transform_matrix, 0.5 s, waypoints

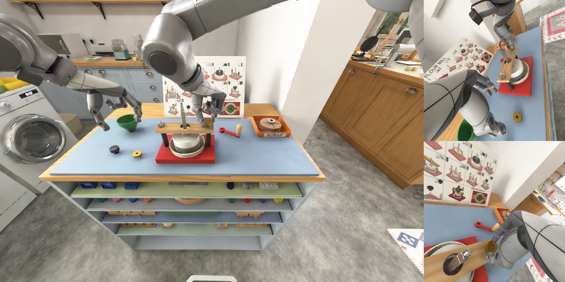R 536 21 145, 0 -1 -100, 69 -73 1, 13, tips 15 30 134, 16 69 136, 7 48 68, -11 47 60. L 505 281 156, 0 0 -100, -67 74 0, 70, tips 12 -8 134, 26 -93 136, 7 -94 135, -11 -43 71. Camera 140 4 383, 77 1 -63, 2 -100 0
right matrix: 0.726 0.688 0.005 0.536 0.688 -0.726 -0.005 0.021 0.000 0.007 -1.000 0.145; gripper: 0.013; thumb: 0.015 0.030 0.134; index: 0.016 0.069 0.136; middle: 0.007 0.048 0.068; ring: -0.011 0.047 0.060
left matrix: -0.739 -0.674 0.003 0.505 -0.674 0.739 0.003 0.281 -0.004 0.000 -1.000 0.156; gripper: 0.070; thumb: 0.012 -0.008 0.134; index: 0.026 -0.093 0.136; middle: 0.007 -0.094 0.135; ring: -0.011 -0.043 0.071

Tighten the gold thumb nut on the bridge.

right matrix: 0.728 0.685 0.004 0.536 0.685 -0.728 -0.005 0.020 0.000 0.006 -1.000 0.145; gripper: 0.018; thumb: 0.014 0.025 0.134; index: 0.017 0.074 0.136; middle: 0.007 0.048 0.067
left matrix: -0.739 -0.674 0.003 0.505 -0.674 0.739 0.003 0.281 -0.004 0.000 -1.000 0.157; gripper: 0.069
